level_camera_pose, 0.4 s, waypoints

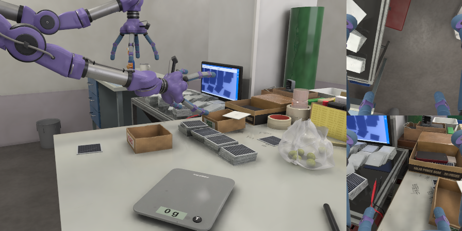R 90 229 1228, 72 23 66, 36 68 -64, 195, tips 0 -110 179, 110 0 178, 0 109 179, -110 0 179. L -192 101 1485, 0 100 0, -2 0 -100, 195, tips 0 110 179, 110 0 179, 0 -110 179, -110 0 179. Camera 361, 0 26 96, 100 0 0
R522557557572523566536568436195t500500500i500500500m500500500r500500500 L452525621500600500498500400195t500500500i500500500m500500500r500500500

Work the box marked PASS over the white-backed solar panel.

R521557559571524567536569437195t500499500m499501500
